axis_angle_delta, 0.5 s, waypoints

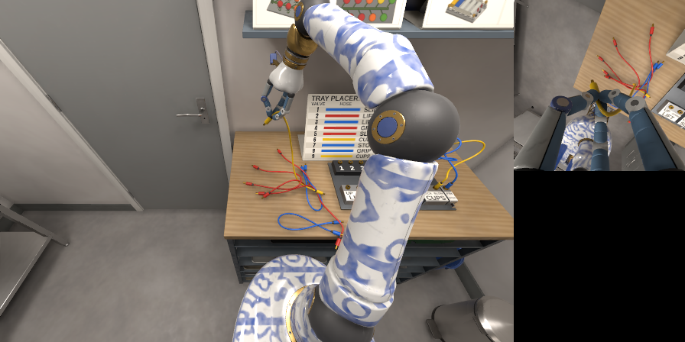R 550 100 370, 3 26 -97, -9 -96 -26, 3, tips 0 -10 147, 7 4 146, -8 8 148. Base. Head 0 50. Camera 17 151 733, 64 0 -77, 0 -100 0

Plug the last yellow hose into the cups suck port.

position: 0.1 0.1 4.2; rotation: -1.00 0.09 0.02 0.1; gripper: 0.0; thumb: 0.0 0.6 -0.3; index: 0.0 0.0 0.0; middle: 0.5 -1.1 -0.5
base: 0.0 0.0 0.0
